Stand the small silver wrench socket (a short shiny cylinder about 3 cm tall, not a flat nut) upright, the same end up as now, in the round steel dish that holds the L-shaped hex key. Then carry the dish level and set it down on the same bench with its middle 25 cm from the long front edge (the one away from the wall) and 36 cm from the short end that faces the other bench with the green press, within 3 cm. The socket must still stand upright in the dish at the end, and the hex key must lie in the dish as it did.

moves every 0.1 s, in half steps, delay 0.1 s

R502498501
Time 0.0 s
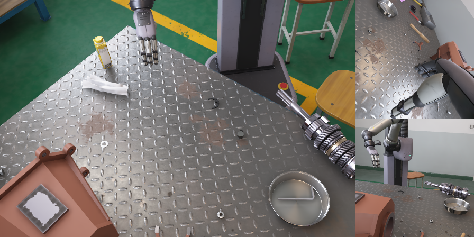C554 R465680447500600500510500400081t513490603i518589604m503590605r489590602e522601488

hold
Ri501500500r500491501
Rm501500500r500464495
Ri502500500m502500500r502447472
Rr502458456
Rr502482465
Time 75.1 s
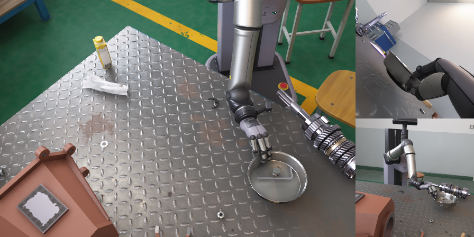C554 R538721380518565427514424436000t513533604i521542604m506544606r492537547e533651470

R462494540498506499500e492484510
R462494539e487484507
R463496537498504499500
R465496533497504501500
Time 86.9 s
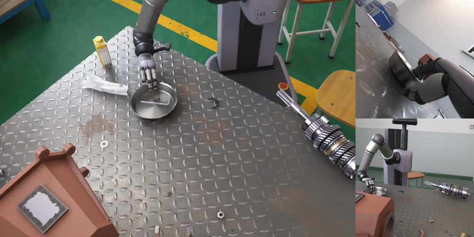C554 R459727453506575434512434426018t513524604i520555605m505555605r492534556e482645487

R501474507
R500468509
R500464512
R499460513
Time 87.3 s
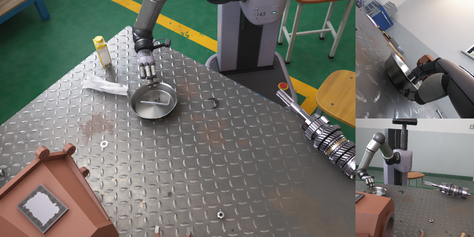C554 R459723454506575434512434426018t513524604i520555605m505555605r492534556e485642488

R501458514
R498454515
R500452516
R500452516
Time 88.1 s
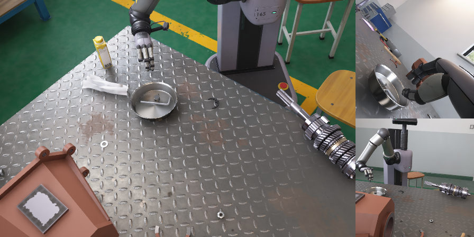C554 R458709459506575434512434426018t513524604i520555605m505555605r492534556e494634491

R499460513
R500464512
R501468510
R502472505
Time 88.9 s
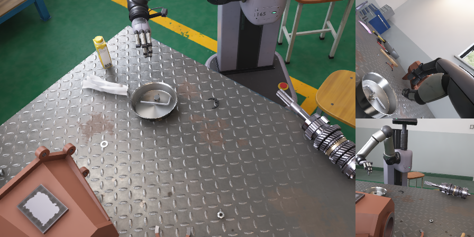C554 R458698462506575434512434426018t513524604i520555605m505555605r492534556e501630494

hold
hold
hold
hold
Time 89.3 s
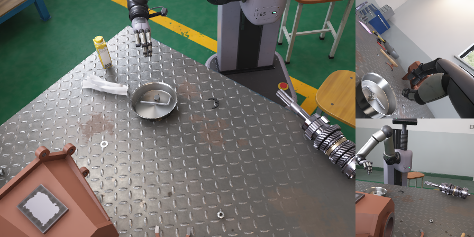C554 R458698462506575434512434426018t513524604i520555605m505555605r492534556e501630494

hold
hold
hold
hold
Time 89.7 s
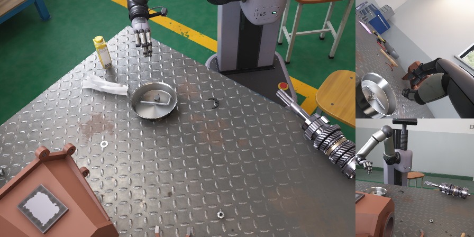C554 R458698462506575434512434426018t513524604i520555605m505555605r492534556e501630494

done
